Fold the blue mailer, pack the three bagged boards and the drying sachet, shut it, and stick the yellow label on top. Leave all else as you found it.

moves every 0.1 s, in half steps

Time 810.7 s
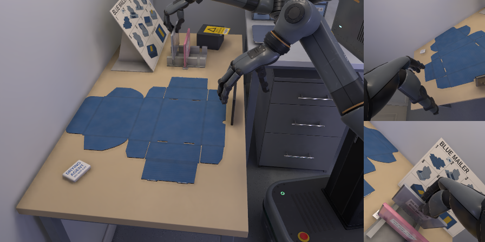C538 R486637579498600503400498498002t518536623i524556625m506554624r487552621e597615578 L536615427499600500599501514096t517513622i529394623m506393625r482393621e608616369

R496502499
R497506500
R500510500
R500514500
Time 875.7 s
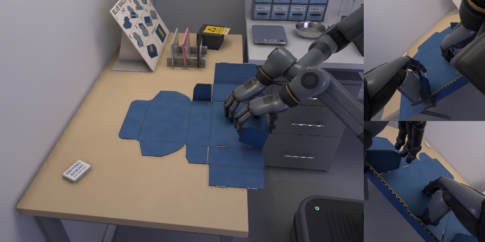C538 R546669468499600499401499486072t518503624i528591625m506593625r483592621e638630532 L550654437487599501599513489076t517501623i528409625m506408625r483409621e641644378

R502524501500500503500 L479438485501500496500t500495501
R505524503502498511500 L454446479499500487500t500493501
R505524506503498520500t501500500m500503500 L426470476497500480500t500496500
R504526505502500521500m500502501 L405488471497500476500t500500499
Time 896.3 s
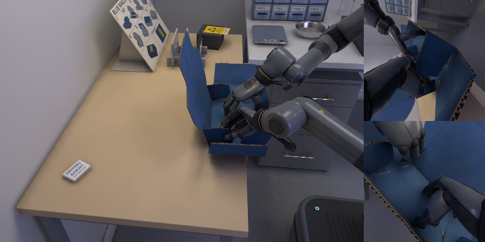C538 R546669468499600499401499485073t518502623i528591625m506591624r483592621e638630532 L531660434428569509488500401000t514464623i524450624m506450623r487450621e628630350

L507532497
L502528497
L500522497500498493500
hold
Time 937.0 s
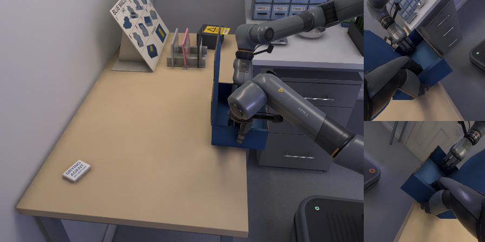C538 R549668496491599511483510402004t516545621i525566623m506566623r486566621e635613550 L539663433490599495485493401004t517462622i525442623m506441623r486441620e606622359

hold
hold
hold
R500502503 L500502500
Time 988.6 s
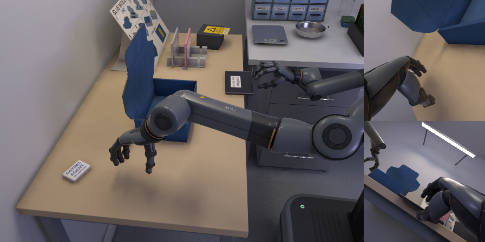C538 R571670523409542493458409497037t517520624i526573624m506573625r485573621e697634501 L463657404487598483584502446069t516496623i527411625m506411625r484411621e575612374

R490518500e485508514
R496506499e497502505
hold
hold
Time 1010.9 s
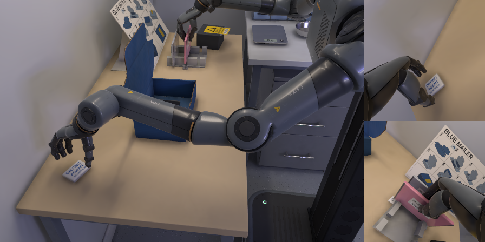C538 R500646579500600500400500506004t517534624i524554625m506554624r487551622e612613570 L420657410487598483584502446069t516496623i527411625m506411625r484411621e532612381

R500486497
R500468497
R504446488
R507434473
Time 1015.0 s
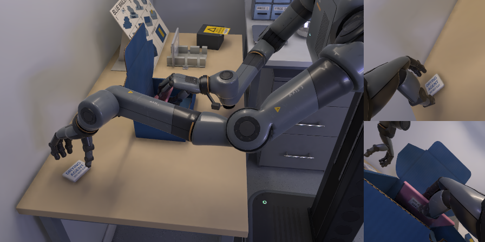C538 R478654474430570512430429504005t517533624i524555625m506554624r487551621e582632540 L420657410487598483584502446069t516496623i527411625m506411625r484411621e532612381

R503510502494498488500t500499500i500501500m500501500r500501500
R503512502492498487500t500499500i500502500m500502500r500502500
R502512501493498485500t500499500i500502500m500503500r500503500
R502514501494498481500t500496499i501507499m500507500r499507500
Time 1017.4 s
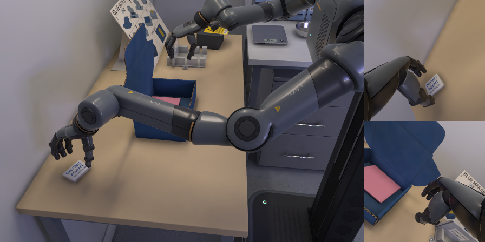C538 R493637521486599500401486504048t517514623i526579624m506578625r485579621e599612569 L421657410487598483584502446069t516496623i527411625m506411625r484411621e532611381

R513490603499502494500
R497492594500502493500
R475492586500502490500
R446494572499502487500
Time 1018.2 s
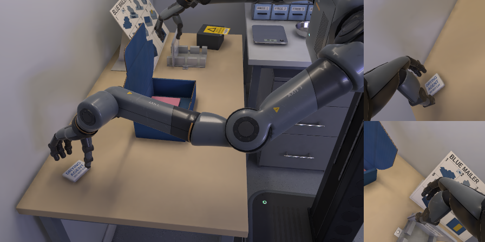C538 R483634560500600500400500505048t517514623i526579624m506578625r485579621e595599575 L420657410487598483584502447069t516496623i527411625m506411625r484411621e532611381

R533486598
R528496591
R514508579501502498500
R498520550
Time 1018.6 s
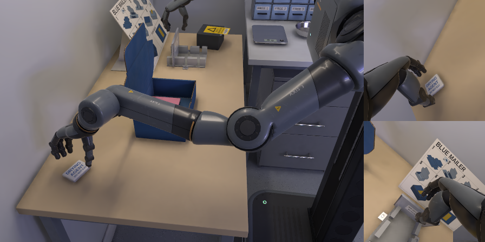C538 R488634579500600500400500506048t517514623i526579624m506578625r485579621e602595577 L421657411487598483584502446069t516496623i527411625m506411625r484411621e532611381

R488528523
R490520507
hold
R501500498
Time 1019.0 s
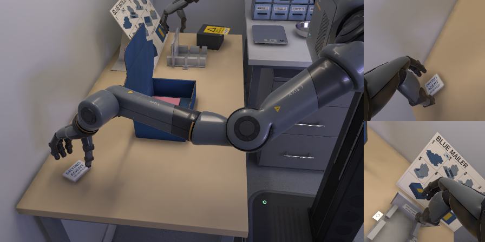C538 R486637581500600500400500506048t517514623i526579624m506578625r485579621e600596577 L420657410487598483584502446069t516496623i527411625m506411625r484411621e532611381

hold
hold
hold
R502512501t500504500i500495500m500495500r500495500
R503524500
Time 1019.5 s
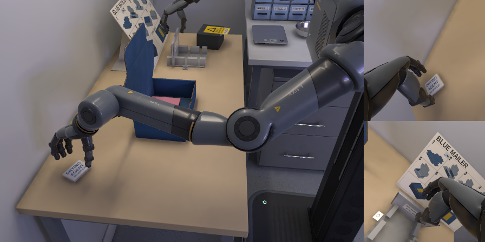C538 R486638581500600500400500506046t517515623i526578624m506577625r485578621e600597577 L420657410487598483584502446069t516496623i527411625m506411625r484411621e532611381

R503540500t500504500m500495500r500495500
R503548500t500504500i500496500m500495500r500495500
R503548500i500496500m500495500r500495500
R503538500t500503500i500496500m500495500r500496500
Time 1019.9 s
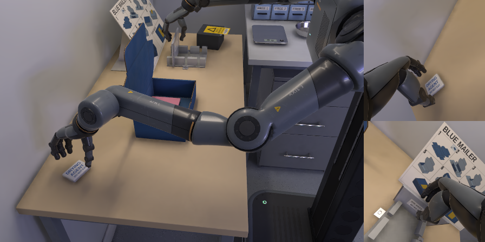C538 R487646581500600500400500506036t517520623i526572624m506571625r485572621e601600575 L420657410487598483584502446069t516496623i527411625m506411625r484411621e532611381

R501522498t500503500i500496500m500495500r500495500
Rt499503500i500496500m500495500r500496500
Rt499504500i500496500m500495500r500496500
Rt500504500i500496500m500495500r500496500
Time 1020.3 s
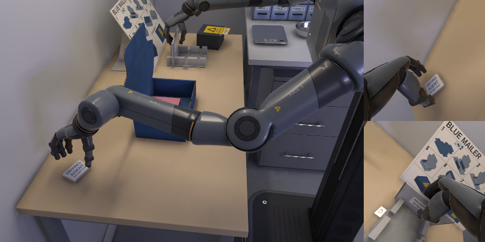C538 R487650580500600500400500506025t517523623i525567624m506564625r486566621e601602575 L421657410487598483584502446069t516496623i527411625m506411625r484411621e532611381

Rt500504500i500496500m500495500r500496500
Rt500504500i500496500m500495500r500496500
Rt500504500i500496500m500495500r500496500
Rt500504500i500496500m500495500r500496500
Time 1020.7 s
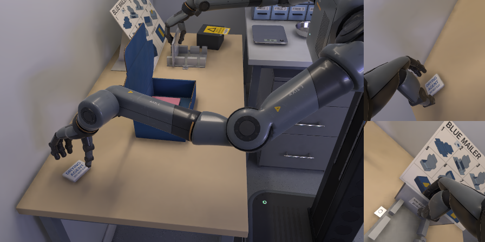C538 R487650581500600500400500506015t517528623i525562624m506558625r486561621e601601575 L421657410487598483584502446069t516496623i527411625m506411625r484411621e532611381

Rt500504500i500496500m500495500r500495500
Rt500504500i500496500m500494500r500495500
Rt500504500i500496500r500495500
Rt500499500i500495500m500500499r500495500
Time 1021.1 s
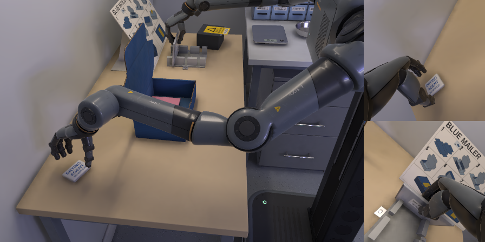C538 R487650580500600500400500506008t517531624i524557625m506553626r487555621e601601575 L421657410487598483584502446069t516496623i527411625m506411625r484411621e532611381

Ri500495500
Rt500502500m500498499
R500494500t501511498i500497499m500495499r500496500
R502484501t502519495i500493497m500493498
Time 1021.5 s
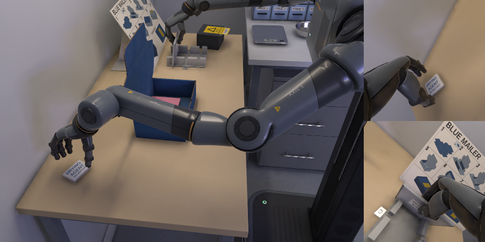C538 R487650580500600500400500506007t517531624i524554625m506553625r487552621e601601575 L420657410487598483584502446069t516496623i527411625m506411625r484411621e532611381

R502468501t502523492i499490495m500492497r500497498e503480510
R501456498m500492496r500495498
R501454498t502523492i499489495m500491496
R501462498r500496498
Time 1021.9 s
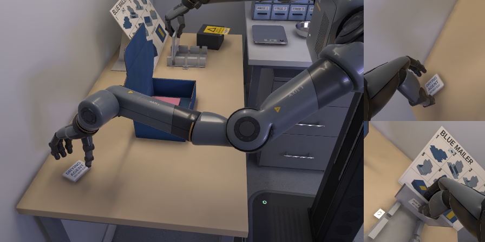C538 R487642581500600500400500506004t517533624i524554624m506552625r487550621e601597577 L420657410487598483584502446069t516496623i527411625m506411625r484411621e532612381

R500480500r500496498
hold
hold
R500498500
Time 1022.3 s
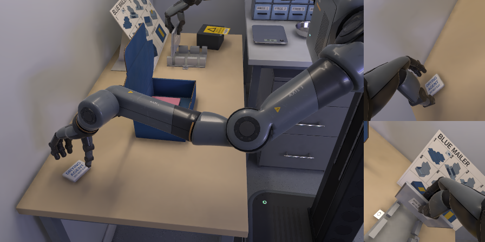C538 R487639581500600500400500506003t517533624i524554624m506552625r487550621e601596577 L420657410487598483584502446069t516496623i527411625m506411625r484411621e532612381

hold
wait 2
R501498498
hold
hold
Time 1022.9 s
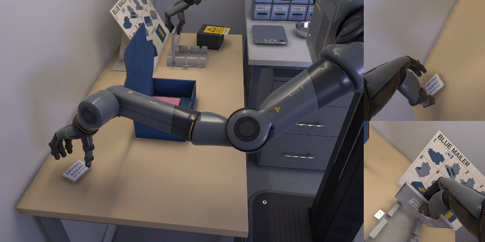C538 R487639580500600500400500506003t517533624i524554624m506552625r487550621e601596577 L420657410487598483584502446069t516496623i527411625m506411625r484411621e532612381

hold
R503482490
R506464475
R512454449500500503500m500491495r500497499
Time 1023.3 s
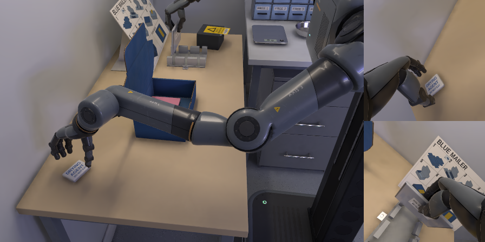C538 R488634577500600500400500506003t517533624i524554624m506552625r487550621e602595577 L420657410487598483584502446069t516496623i527411625m506411625r484411621e532612381

R514456429501500506500
R512468411500502507500
R512482401501502508500
R512488398501502508500
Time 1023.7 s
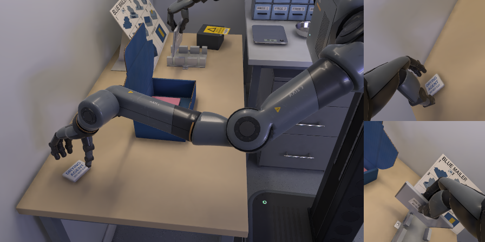C538 R490628557493600502400493507003t517533624i524554624m506552625r487550621e605595578 L421657410487598483584502446069t516496623i527411625m506411625r484411621e532612381

R510488397500502510500
R510486397500502510500
R510488397501500508500
R510494397503500510500
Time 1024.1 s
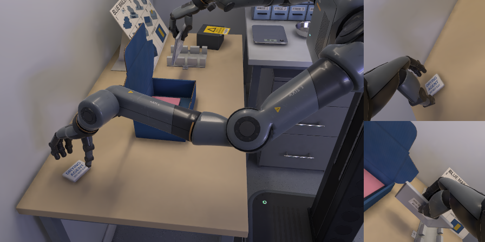C538 R492626534486599503401486508003t517533624i524554624m506552625r487550621e601601575 L421657410487598483584502446069t516496623i527411625m506411625r484411621e532612381

R507500397500500510500
R507500397500500510500
R507500397500500510500
R505502397500500510500
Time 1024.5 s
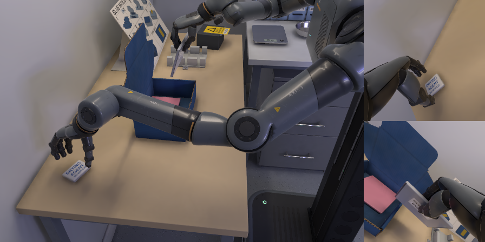C538 R494626512479598504403478508003t517533624i524554624m506552625r487550621e593610569 L421657410487598483584502446069t516496623i527411625m506411625r484411621e532612381

R500504397500500510500
R493506397502498511500
R486508399502498511500e436526445
R483508400502500511500e437522440
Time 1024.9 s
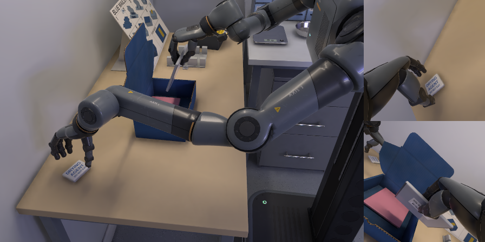C538 R491627490471595505405470508003t517533624i524554624m506552625r487550621e580617558 L420657410487598483584502447069t516496623i527411625m506411625r484411621e532612381

R482512406502500511500e445520439
R482524426503500517500t502522492i499489496m500490495e468520452
R481538447503500524500e492520470
R481550469502500531500e509520484
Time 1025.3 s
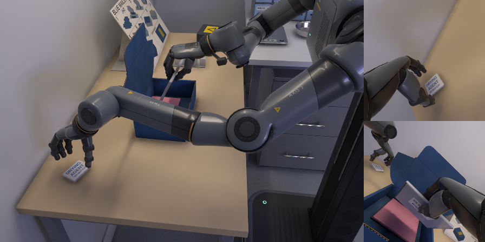C538 R486634475457590508410456507003t517533624i524555625m506552625r487549621e572622547 L420657410487598483584502447069t516496623i527411625m506411625r484411621e532612381

R480556483504500535500e517518493
R480556493506500536500e520516497
R482550497506498533500e517512497
R486544500505498528500e512510497
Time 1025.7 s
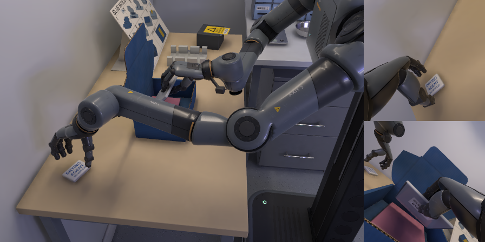C538 R481645473436576511424435504003t517533624i524555625m506552625r487549621e575625546 L420657410487598483584502446069t516496623i527411625m506411625r484411621e532612381

R488536503504500522500e506506495
R490528503501500516500e501504496
R490520503
R492514501500500503500
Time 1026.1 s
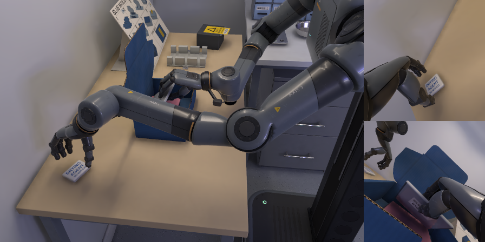C538 R479650474429569512431428503003t517533624i524555625m506552625r487549621e576626545 L421657410487598483584502446069t516496623i527411625m506411625r484411621e532612381

R494508501500500503500
hold
R500502500
hold
hold
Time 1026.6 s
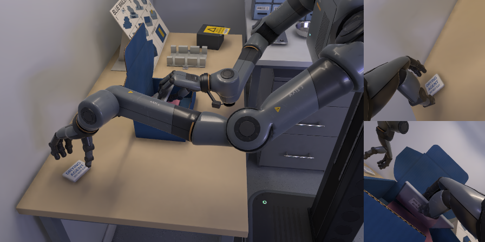C538 R478651474428568512431427503003t517533624i524555625m506552625r487549621e576627544 L421657410487598483584502446069t516496623i527411625m506411625r484411621e532612381

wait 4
Rm500489494
hold
hold
R500504503500500497500t501511497i500494498m500494497r500499499 L493510500500498500500
R500506503498500496500t500501500i500500501m500499500r500500501 L486520502
R500508503496498492500t500499500i500501500m500501500r500501500 L488532503500498500500
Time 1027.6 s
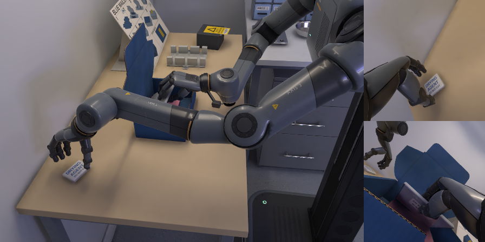C538 R478652474429569512430428503005t517532624i524555625m506552625r487550621e576627544 L419659410487598483585502447069t516496623i527411625m506411625r484411621e531611383

R502510501494498488500t500499500i500502500m500502500r500502500 L493542503
R503510502493498485500t500499499i500503499m500502499r500503500 L497538500
R502510501493498485500t500499500i500504500m500503500r500503500 L500526500
R500510503493498485500t500494499i501509500m500513500r499510500 L501516498
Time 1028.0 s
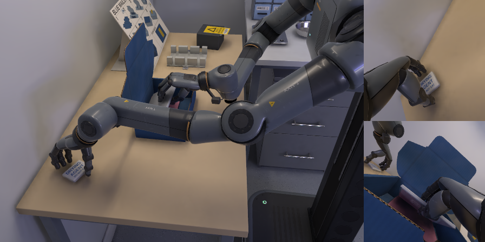C538 R479655474437578507423437506012t517529624i525559625m506556625r487553621e577627545 L418667411487598483585502448069t516496623i527411625m506411625r484411621e530611387

R502512501494498484500t500487499i501513500m500518499r499514500 L500512500
R503514500497500480500t500481499i502516500m500517499r498518500 L500508500
R504514498497500476500t500480499i501514500m500514500r498518500
R505512496497500473500t500485498m500508500e487492498
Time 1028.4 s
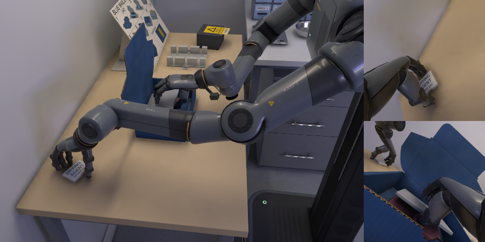C538 R480658474448586505415448507047t517511623i526575625m506575625r485572621e577627545 L418668411487598483585502448069t516496623i527411625m506411625r484411621e530611387

R507512497497500473500t500494499
R508512499498500472500
R510506497498500472500t500504500
R507486500499498477500t500507501
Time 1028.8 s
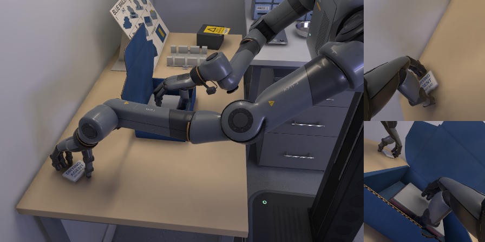C538 R482660474469595503405469508056t517506622i526578625m506579624r485578621e574625544 L418668411487598483585502448069t516496623i527411625m506411625r484411621e530611387

R505464503498498482500t500508501
R507440510499496487500t500507501e483476517
R510422514500494493500e484470526
R510430514499494494500
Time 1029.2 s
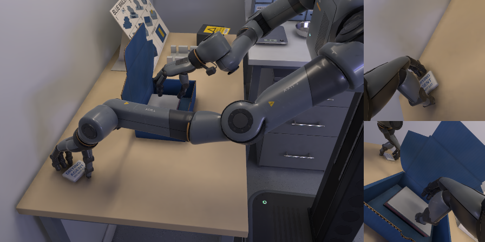C538 R484647476477597501403477505048t517514623i526579625m506579624r485578621e571620548 L418668411487598483585502448069t516496623i527411625m506411625r484411621e530611387

R509450511501496496500
R505474506502498497500t500501500
hold
hold
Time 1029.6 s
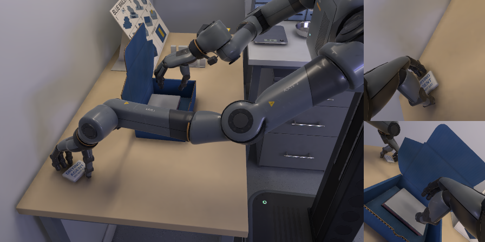C538 R485642477479598501402479503047t517515623i526579625m506579624r485578621e570618550 L418668411487598483585502448069t516496623i527411625m506411625r484411621e530611387

hold
hold
hold
L500498500
hold
L500498500
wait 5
L501502498
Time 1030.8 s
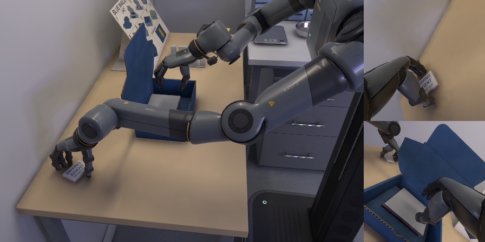C538 R485642477479598501402479503047t517515623i526579625m506579624r485578621e570618550 L418668411487598483585502448069t516496623i527411625m506411625r484411621e530611387

L501504498
hold
hold
hold
R507496517498498499500 Lt500493500i500505500m500505500r500504500
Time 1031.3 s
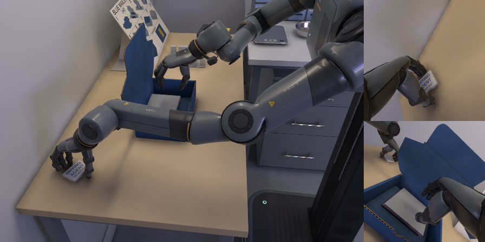C538 R485642477479598501402479503047t517515623i526579625m506579624r485578621e570618550 L418669410487598483585502448069t516496623i527411625m506411625r484411621e530611387

R516490539
R525486565500498497500 Lt500493500i500505500m500505500r500504500
R533482581501498496500e555468564 Lt500495500i500505500m500505500r500504500
R536480587501496496500 Lt500495500i500505500m500505500r500504500
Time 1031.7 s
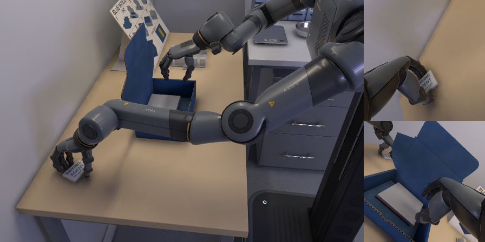C538 R490639489481598500402481501047t517515623i526579625m506579624r485578621e579614560 L418668410487598483585502448055t516488623i527416625m506417625r484416621e530611387

R536480590501496496500 Li500505500m500505500r500505500
R536480590501496496500 Lt500496500i500505500m500505500r500505500
R536480590 Li500505500m500505500r500505500
R536480590501498496500e579422552 Lt500501500i500505500m500500499r500506500
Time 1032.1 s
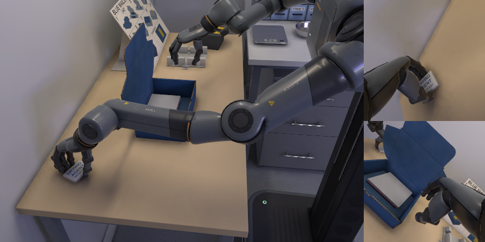C538 R498635509483599500401483499047t517515623i526579625m506579624r485578621e595603573 L418668410487598483585502448047t516485623i526421625m506422625r485422621e530611387

R534482586501496496500 L500500500t500497500i500501500m500501500
R527486566500496497500 L500494500t501492500i500502500
R519490546500498497500 L500484500t501488499i500504500m500503500
R510494524 L499466502
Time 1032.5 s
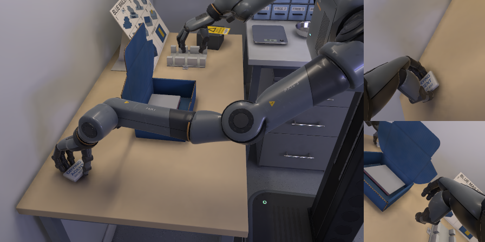C538 R504632523485599499401485496047t517515623i526579625m506579624r485578621e609587580 L418668411487598483585502448046t517484624i526422625m506421625r485426621e530611387

L499452502t501490499i499507499m500506499r500502499
L498452499i499508499
L500462500t501490499r500502500
L500480500500500497500
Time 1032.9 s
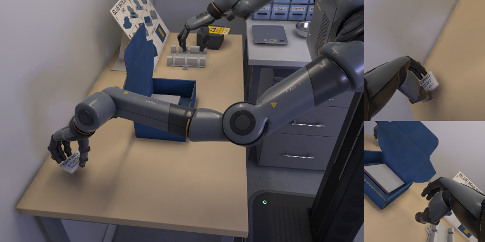C538 R505631525486599499401486496047t517515623i526579625m506579624r485578621e610586580 L418658411487598483585502448044t517483624i526423625m506423625r485428621e530610384

L500494500
L500500500500500500500
hold
hold
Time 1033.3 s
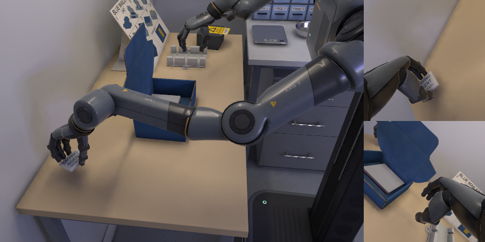C538 R505631525486599499401486496047t517515623i526579625m506579624r485578621e610586580 L418657411488598483585501448044t516484624i526423625m506423625r485429621e530609384

L510478507
L520456514
L532432521
L541416525
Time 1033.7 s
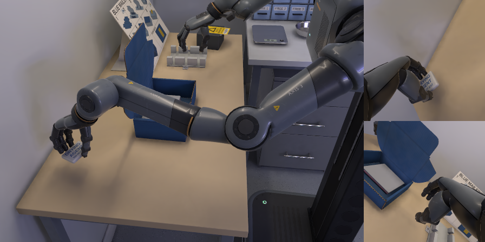C538 R505631525486599499401486496047t517515623i526579625m506579624r485578621e610586580 L422648413488598483585502448044t516484624i526423625m506423625r485429621e532611380

L551418525
L561430522
L581458511
L596482503
